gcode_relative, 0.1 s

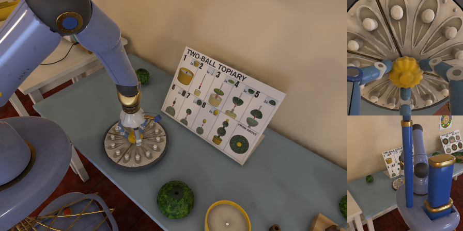R 440 -17 49, -1 0 -100, -97 -23 1, 47, tips 0 -31 146, 29 16 146, -27 16 146. Base. Camera 209 -509 743, 44 52 -74, 79 -62 4

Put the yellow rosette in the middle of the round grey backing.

G91 G1 X-0.1 Y-0.1 Z-1.4 A0.0 B0.0 C0.0 S32.8
